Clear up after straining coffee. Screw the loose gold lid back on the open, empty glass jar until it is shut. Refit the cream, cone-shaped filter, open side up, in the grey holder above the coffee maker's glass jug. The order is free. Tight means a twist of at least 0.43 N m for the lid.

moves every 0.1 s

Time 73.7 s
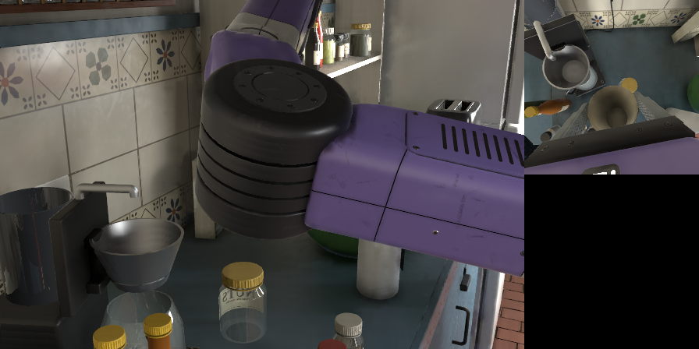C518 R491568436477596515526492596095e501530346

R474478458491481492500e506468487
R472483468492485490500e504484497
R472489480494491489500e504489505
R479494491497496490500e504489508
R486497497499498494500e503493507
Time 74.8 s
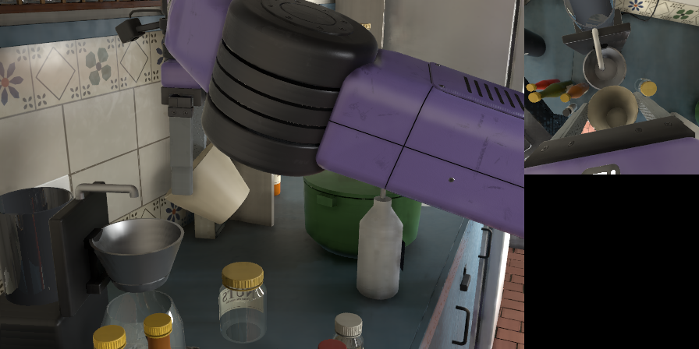C518 R476562424496600500506500600095e503518346

R493500497500502499500
R489502496500503498500
R484503496500504498500
R480504498
R478503501
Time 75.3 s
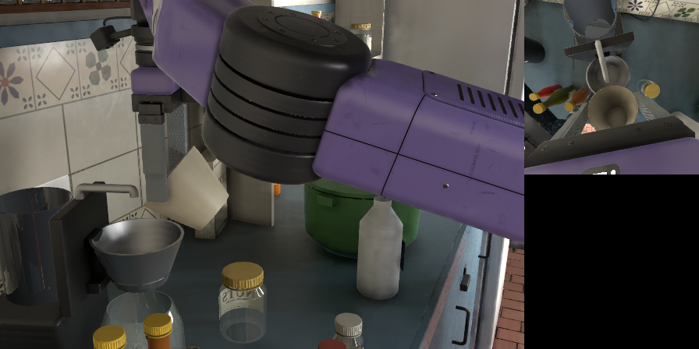C518 R468564423499600500511500599095e503520349

R478501502501500507500
R480500502502500515500
R484500501502500518500e499495482
R488502501502500518500e500494479
R491503501503500518500
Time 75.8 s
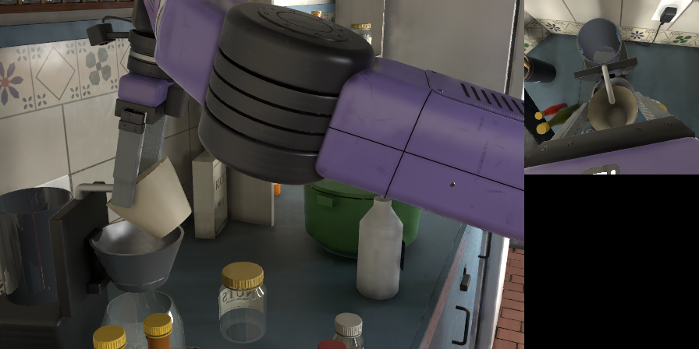C518 R457565424474597503511500599095e503519344

R493503501503500518500
R494504500502500518500
R496506500502500518500
R498507500502500518500
R499508500502500518500
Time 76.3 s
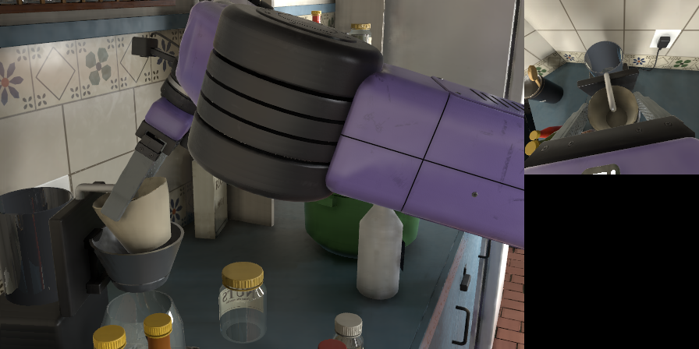C518 R454569424443582507511500599095e502519335

R501510499502500517500
R502510499501500515500e500500497
R502509500501500511500
R502508500501500508500
R502507499501500505500
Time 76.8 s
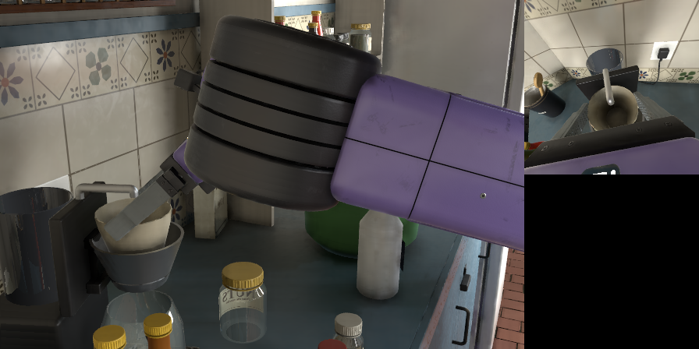C518 R454575424424564509511500599095e502521334

R502505500500500502515
hold
R501500500500500500500
hold
hold
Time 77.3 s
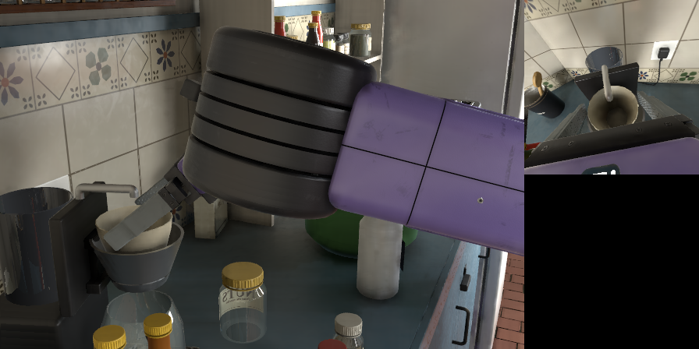C518 R454577424423563509511500599110e502522334

hold
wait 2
R506493499
R511487498
R515481498
R519477497
